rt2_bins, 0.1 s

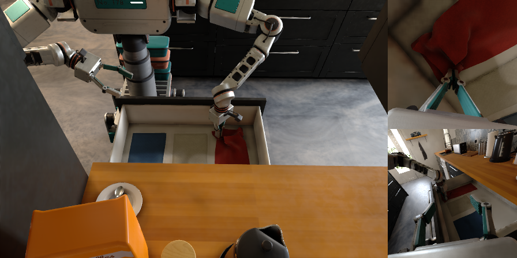R 431 31 1036, 23 90 -36, 97 -26 -2, 100. L 424 428 722, 0 0 -100, 71 -71 0, 2. Camera 1275 317 1791, -63 -1 -77, -1 100 0

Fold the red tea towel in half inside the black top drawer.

0 128 128 128 128 128 128 78 126 128 137 128 128 128 253
